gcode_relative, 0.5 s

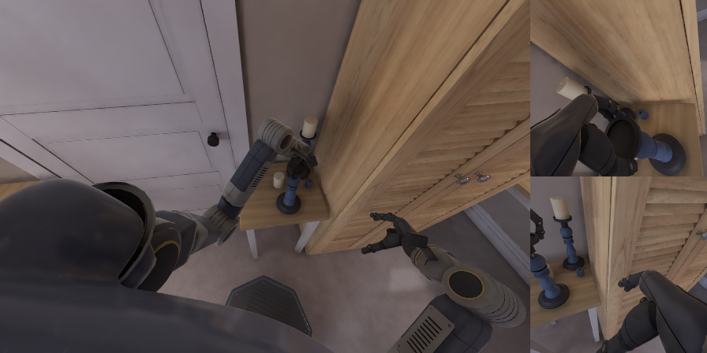R 382 -188 983, 9 49 -87, 98 -18 0, 96, tips 15 -12 123, 23 106 124, 6 106 125, -10 40 66, -22 39 60. L 523 80 999, 0 1 -100, -92 39 0, 65, tips 16 -4 124, 24 -84 125, 6 -85 125, -10 -43 56, -22 -41 51. Base. Camera 101 28 1495, 55 23 -80, 39 -92 0

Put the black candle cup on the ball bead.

T2 G91 G1 X0.9 Y-0.8 Z-12.4 A0.2 B-0.4 C0.0 S50.6
